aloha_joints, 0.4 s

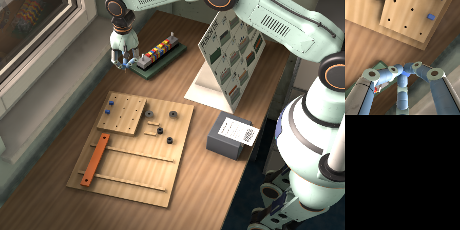R joints 1 59 57 1 60 -3, 663 -4 134, 0 1 -100, 100 4 0, 5, tips 0 -8 146, 10 6 146, -10 6 146. Torso joints 322. Base. Camera 85 963 1149, 25 -61 -75, -92 -40 1
[0.009, 1.032, 0.999, 0.010, 1.044, -0.057, 0.03, 0.000, -0.008, 0.146, 0.010, 0.006, 0.146, -0.010, 0.006, 0.146, 0.322, 0.000, 0.000, 0.000]

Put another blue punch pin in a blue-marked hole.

[0.180, 0.992, 1.043, 0.019, 1.048, -0.037, 0.00, 0.000, -0.004, 0.144, 0.002, 0.004, 0.142, -0.003, 0.003, 0.143, 0.322, 0.000, 0.000, 0.000]
